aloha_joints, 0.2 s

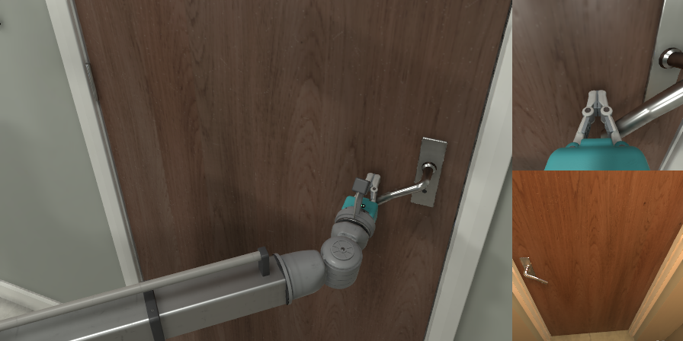R joints -87 208 181 101 -48 82, -36 1004 971, -69 71 14, 72 69 1, 0. Torso joints 442. Camera 633 536 1641, -73 26 -63, 36 93 -4
[-1.516, 0.208, 0.181, 1.761, -0.829, 1.438, 0.00, 0.442]

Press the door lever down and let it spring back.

[-1.520, 0.207, 0.181, 1.770, -0.834, 1.437, 0.00, 0.440]
